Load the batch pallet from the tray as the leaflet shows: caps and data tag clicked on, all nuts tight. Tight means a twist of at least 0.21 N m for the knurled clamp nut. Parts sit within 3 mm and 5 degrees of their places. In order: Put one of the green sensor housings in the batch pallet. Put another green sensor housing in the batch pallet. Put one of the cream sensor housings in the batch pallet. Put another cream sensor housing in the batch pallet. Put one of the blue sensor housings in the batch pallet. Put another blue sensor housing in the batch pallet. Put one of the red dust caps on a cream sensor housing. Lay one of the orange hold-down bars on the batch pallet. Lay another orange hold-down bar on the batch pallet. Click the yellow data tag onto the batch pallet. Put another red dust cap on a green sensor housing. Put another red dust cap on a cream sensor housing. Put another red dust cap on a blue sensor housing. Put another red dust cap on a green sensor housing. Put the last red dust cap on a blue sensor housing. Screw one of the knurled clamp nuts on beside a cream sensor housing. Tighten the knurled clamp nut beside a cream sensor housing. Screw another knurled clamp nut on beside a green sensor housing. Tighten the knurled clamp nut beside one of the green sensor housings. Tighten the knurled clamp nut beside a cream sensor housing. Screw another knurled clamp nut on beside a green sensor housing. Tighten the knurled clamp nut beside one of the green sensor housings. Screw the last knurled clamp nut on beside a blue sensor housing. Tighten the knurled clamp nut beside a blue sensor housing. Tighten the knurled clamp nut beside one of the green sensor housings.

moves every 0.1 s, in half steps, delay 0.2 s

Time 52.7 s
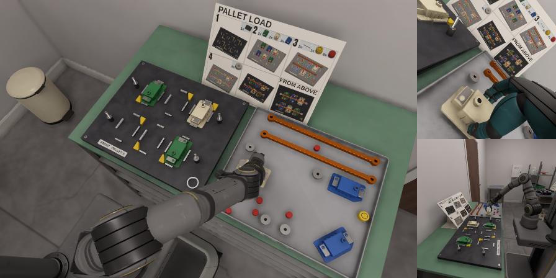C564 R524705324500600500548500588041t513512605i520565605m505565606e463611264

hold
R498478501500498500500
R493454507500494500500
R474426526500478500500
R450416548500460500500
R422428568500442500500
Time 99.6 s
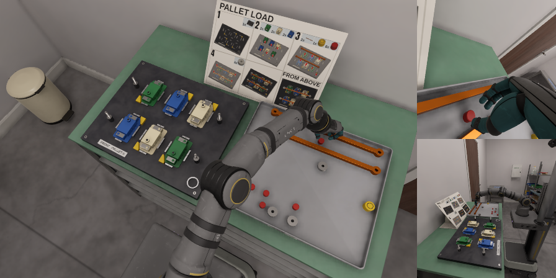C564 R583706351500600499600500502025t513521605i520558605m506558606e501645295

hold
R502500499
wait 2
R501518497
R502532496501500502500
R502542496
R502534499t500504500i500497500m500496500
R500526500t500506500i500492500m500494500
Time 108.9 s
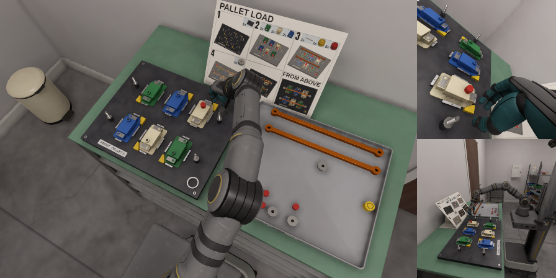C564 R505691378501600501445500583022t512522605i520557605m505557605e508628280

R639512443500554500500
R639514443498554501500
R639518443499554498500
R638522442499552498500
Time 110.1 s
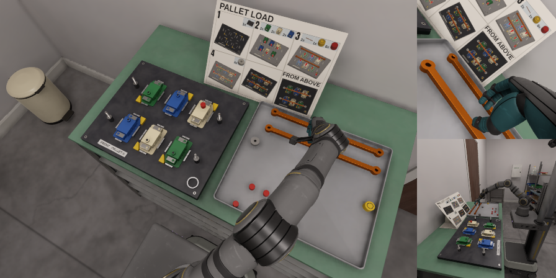C564 R575701348500600499537500593022t512522605i521557605m505557605e518628269

R515516493
hold
R502502499499500498500
hold
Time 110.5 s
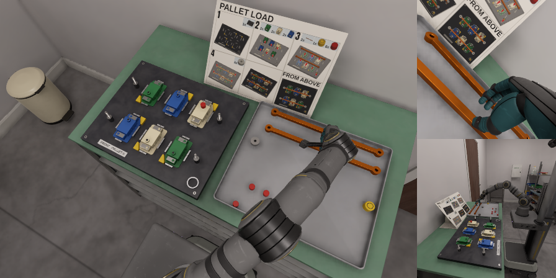C564 R581705345500600500546500589022t512522605i521557605m505557605e520630269

hold
R498516501
R498534501500502500500
R498544501
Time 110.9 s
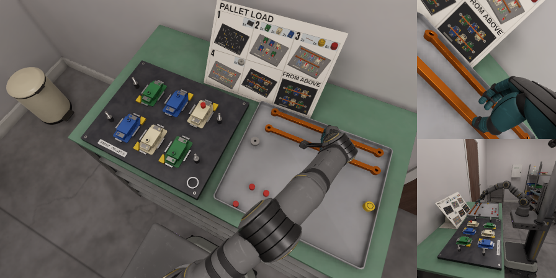C564 R581706345501600499546500589022t512522605i521557605m505557605e520631270

R500538500t500504500i499497500m500497500
R500526500t500506500i499495500m500495500
R500516500i500495500m500495500
R500510500t500505500i500495500m500495500
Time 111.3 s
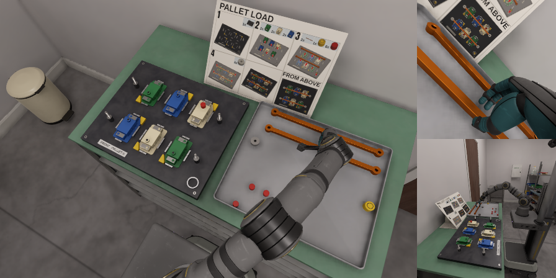C564 R581712345501600499547500588019t512524605i520555605m505555605e521633271

Rt500502499i500499499m500499499
Rt501505498i499498499m500498499
R499502498t501506498
Rt501506498i500497499m500497499
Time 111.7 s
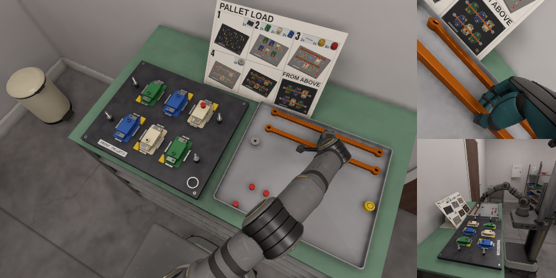C564 R581714345501600499547500588012t512528605i520552605m506552605e522634271

hold
R500500500
R500498500
R500496500
R500492500
R500488500
R500480500
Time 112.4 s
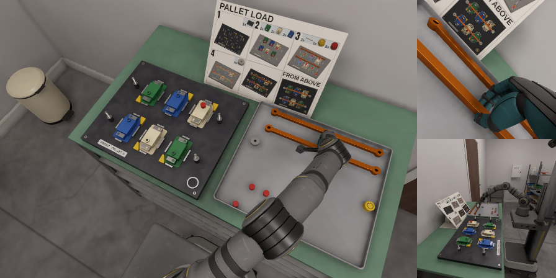C564 R581714345501600499547500588010t513529604i520552605m506552605e522634271

R500476500
R500474500
R500474500
R500476500
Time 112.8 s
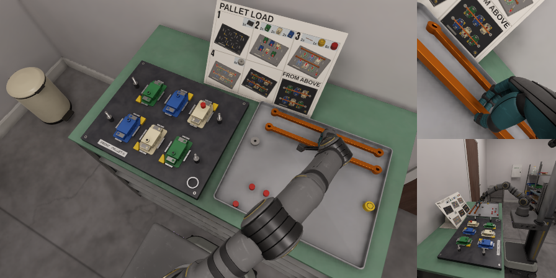C564 R581711345501600499547500588010t513529604i520552605m506552605e521632271

R500484500
hold
R502496499
hold
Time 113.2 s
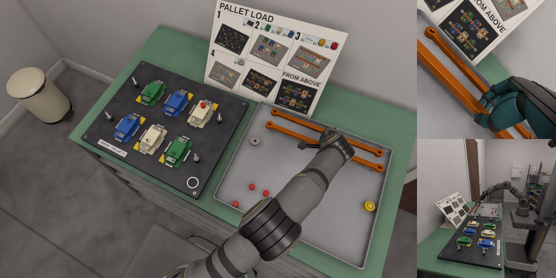C564 R581708345501600499547500588010t513529604i520552605m506552605e520631270

hold
R490486504
R478476507
R454468517
R432468526
R409470536
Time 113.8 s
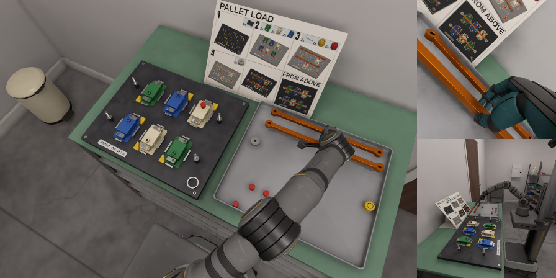C564 R579706346501600499547500588010t513529604i520552605m506552605e518628270

R398472541
R393474541
R393478541
R392480542
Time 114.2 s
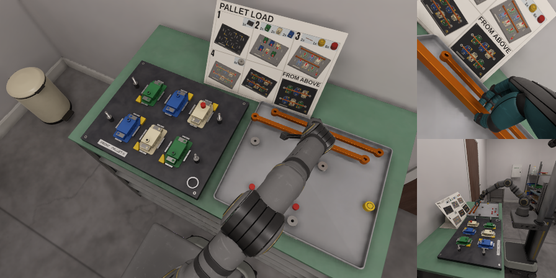C564 R564701352501600500547500588010t513529604i520552605m506552605e508621273

R392480542
R392480542
R393478541
R393480541
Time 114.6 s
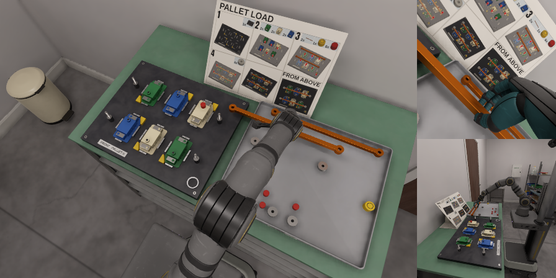C564 R545698359501600500547500588010t513529604i520552605m506552605e496617276

R395480543
R393482541
R393482541
R392482539
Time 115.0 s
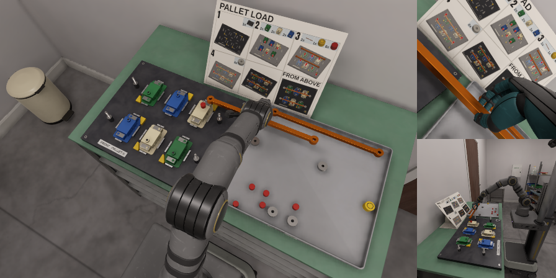C564 R527695367501600499547500588010t513529604i520552605m506552605e485616278

R392484542
R392484542
R392484542
R392484542501502502500t500505499m499496498
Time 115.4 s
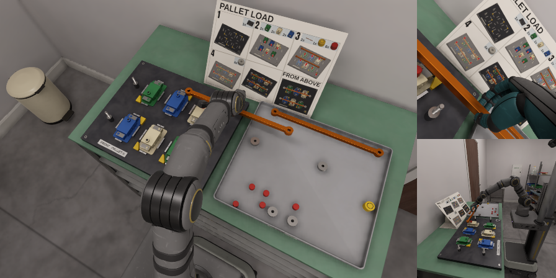C564 R508692374501600499547500588010t513529604i520552605m506552605e475617281

R391488540
R391490540
R392492539500500500500
R393494541
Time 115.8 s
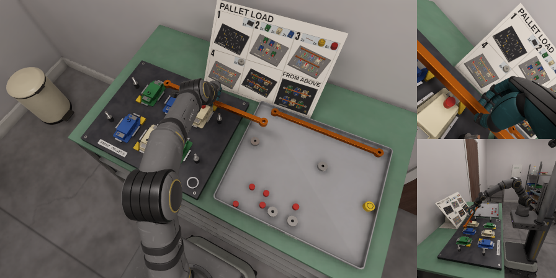C564 R489690381500600500548500588011t513528604i520552605m505552605e467620284

R396496542
R403504537
R413510534
R437518523
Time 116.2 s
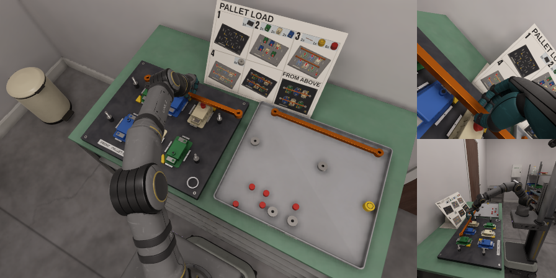C564 R470689389501600499548500588011t513528604i520552605m505551605e459627289

R460520516
R483514506
hold
hold
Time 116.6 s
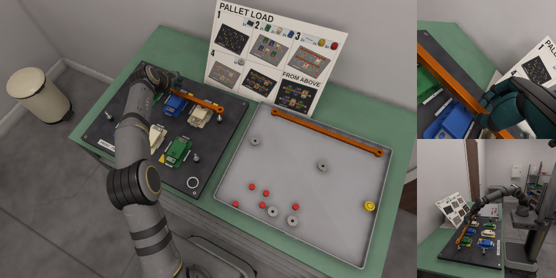C564 R459692393501600499548500588011t513528604i520552605m505551605e456633292

hold
hold
hold
hold
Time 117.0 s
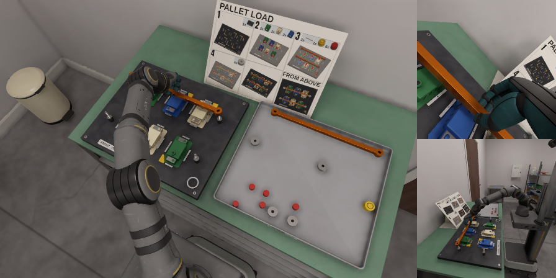C564 R458693393501600500548500588011t513528604i520552605m505551605e456633292

R504496500t500506498m500498499
hold
hold
hold
R500498500502500503500
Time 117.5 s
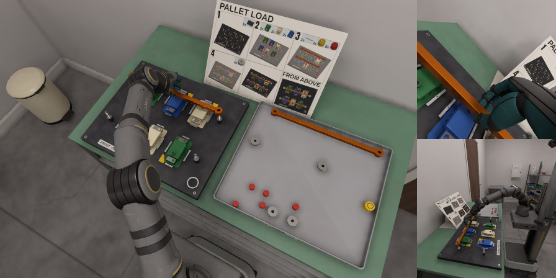C564 R459693393501600500547500588010t512528604i520552605m505552605e456633292

R501500502503500505500
R501502502
R503504501
R502506499
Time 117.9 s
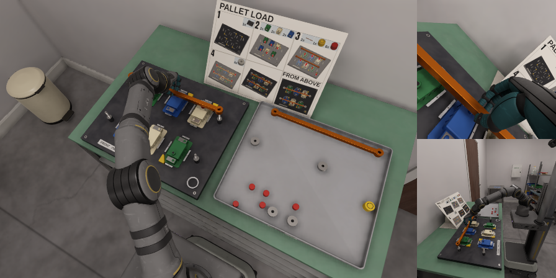C564 R459693394499600501547500588010t512529604i520552605m505552605e456633292

R502506499
R502504499
R502504499
R502506499
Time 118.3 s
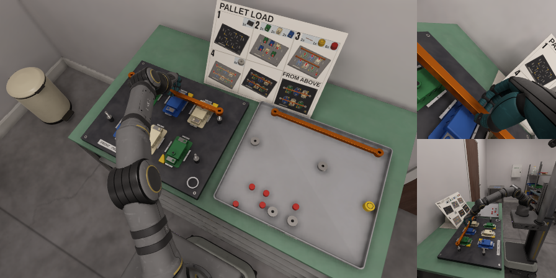C564 R459695394498600501547500588010t512529604i520552605m505552605e456633292

R502506499
R502504499
hold
hold
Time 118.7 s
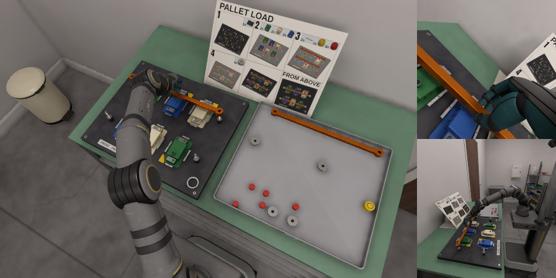C564 R459696394498600501547500588010t512529604i520552605m505552605e456634292

hold
R501496497
R501494494498502501500
hold
R502496496
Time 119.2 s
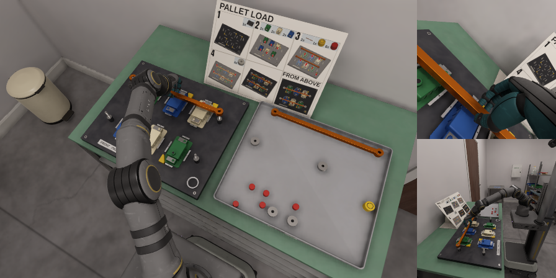C564 R459696393498600501548500588010t512529604i520552605m505552605e456634292

R502500499
R503502501501500502500
R502504499502500503500
R503502498
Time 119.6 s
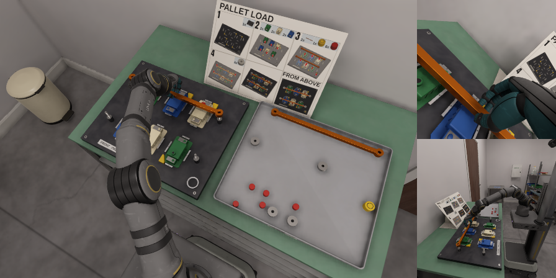C564 R459696393498600500548501588010t512529604i520552605m505552605e456634292

hold
R502498499
hold
hold
R503502501501500502500
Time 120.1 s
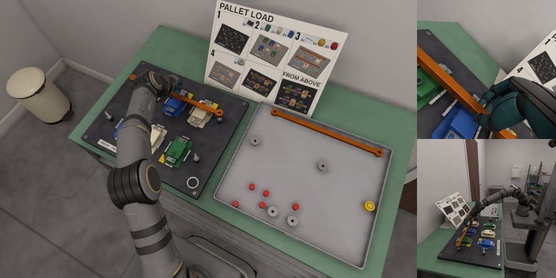C564 R459697393497600501548501588010t512529604i520552605m505552605e456633292

R503508501504500502500t500505499m500498500
R503514501t500504499
R502516499
R497516502
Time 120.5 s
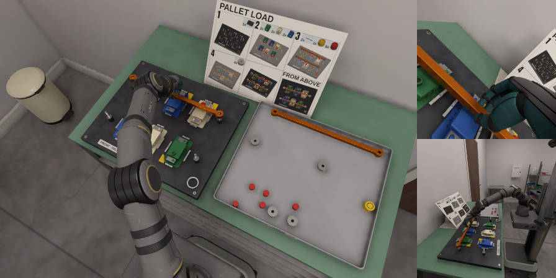C564 R459698393496600502548500588011t512528604i520552605m505552605e456633292

R489512505i499498500
R482506509
R477506512t500503499m500499499
R481506512t500498500i500501500m500501500
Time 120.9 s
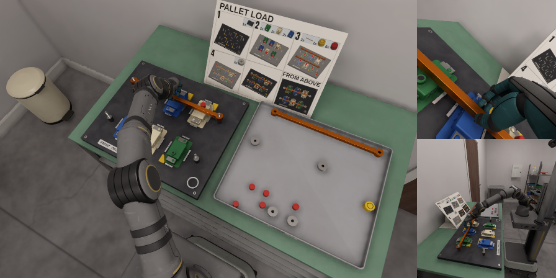C564 R457701394496600503548500588007t512530604i520550605m505551605e455635293

R485508510t500496501i501502500m500502501
R493508504t501495501i501503500m500503501
R497508502t501496501i501503500m500503500
Rt501497500i500504500m500503500
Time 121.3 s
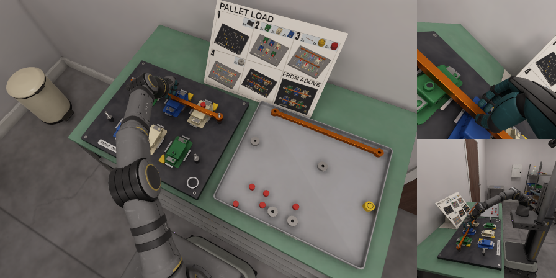C564 R454702396496600502548500588013t511527604i520552605m505553605e455638295

Rt500497500m500503500
Rt500497500
Rt501498500
hold
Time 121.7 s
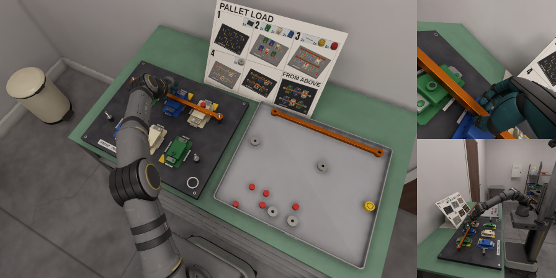C564 R454702396496600503548500588020t512523604i520556605m505556605e454639295

R502496499
R504480500
R511460498
R544450491
R581452482i500501500
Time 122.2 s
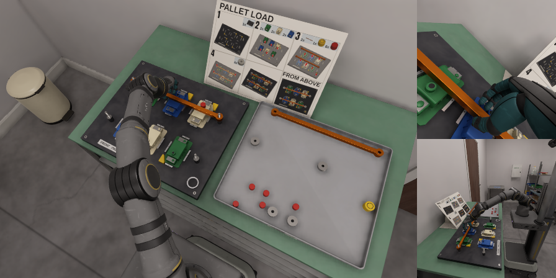C564 R454700396496600503548500588021t513522604i520556605m505556605e455638294

R620468477499500498500
R639484474
R652500471
R655508469497500499500
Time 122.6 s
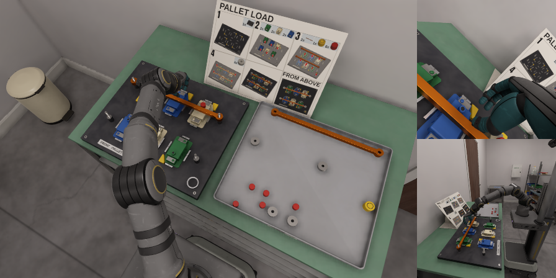C564 R471693393496600502548500588021t513522604i520557605m505556605e462629291

R656512466
R654514467498500497500
R655516469
R656518470
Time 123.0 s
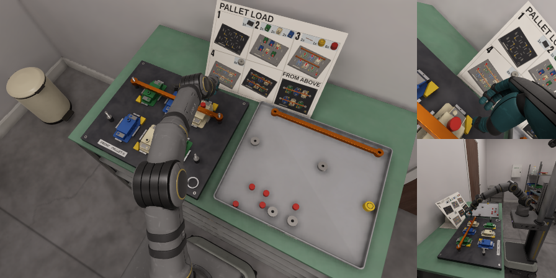C564 R498695387497600501548500588021t513522604i520557605m505556605e474625289

R658522469499500498500
R656522470
R653522470499500498500
R654522471499500498500
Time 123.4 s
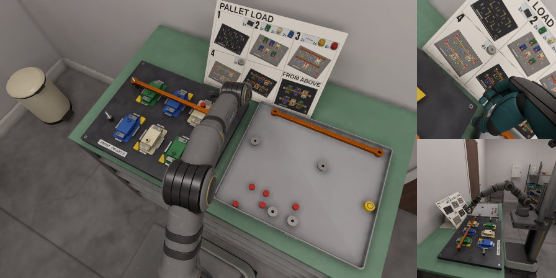C564 R525699382498600501548500588021t513522604i520557605m505556605e488626289

R655520469499500498500
R652520468499500498500
R636516471
R614514475
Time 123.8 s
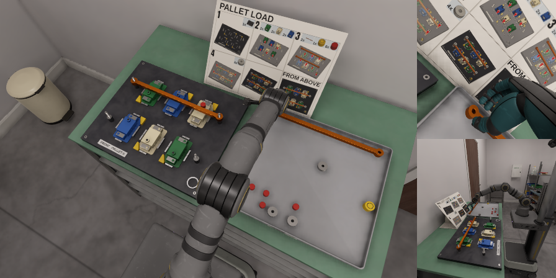C564 R551703377499600500548501588021t513522604i520557605m505556605e504634288

R581510482501500497500
R554508488
R526504493
hold
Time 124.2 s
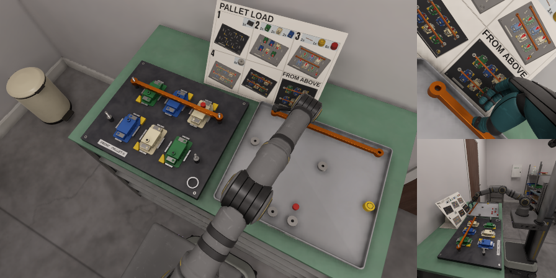C564 R567705373500600499548501588021t513522604i520557605m505556605e512643287

hold
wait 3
R498500501
R497500502
hold
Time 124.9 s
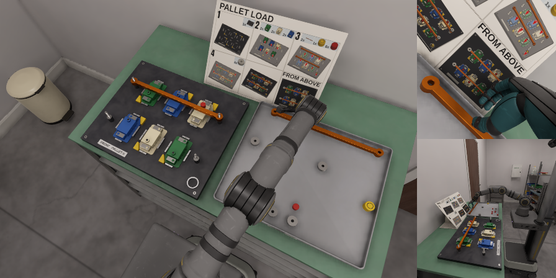C564 R569705373500600500548500588021t513522604i520557605m505556605e513643287

hold
hold
B500499500
B499490500
R502498499 B499475500
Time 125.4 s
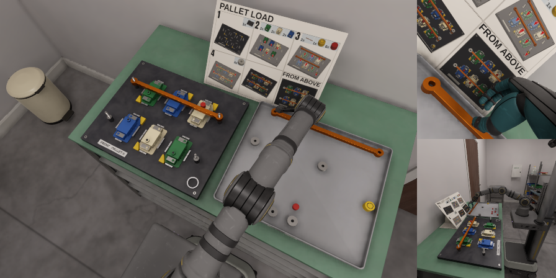C564 R568705373500600500548500588021t513522604i520557605m505556605e513643287

B498459500
B498452500
B497454500
B498465500
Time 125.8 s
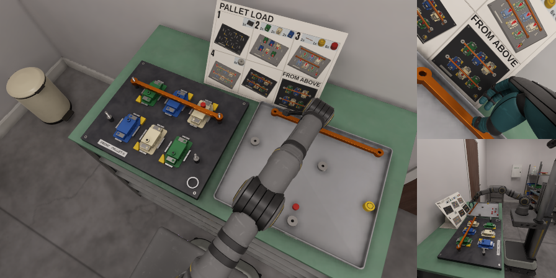C564 R578705367500600499548500588021t513522604i520557605m505556605e525643280

B499481500
hold
hold
hold
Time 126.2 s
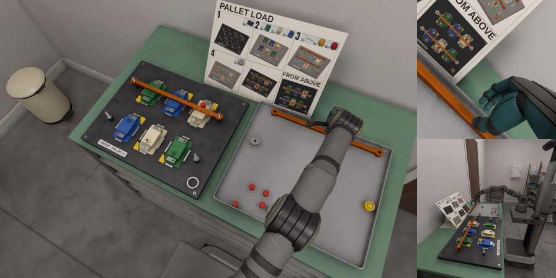C564 R589705361500600500548500588021t513522604i520557605m505556605e533643275

hold
R497502492
R493508488
R493518488
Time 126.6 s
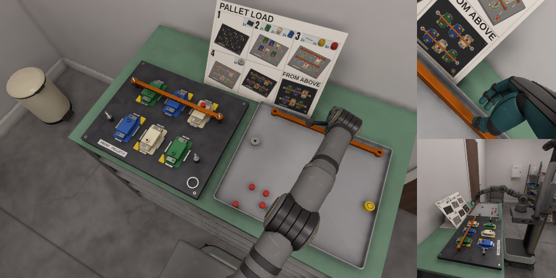C564 R588705361500600500548500588021t513522604i520557605m505556605e533643275

R497528492
R501528497
R502526499
R500518500
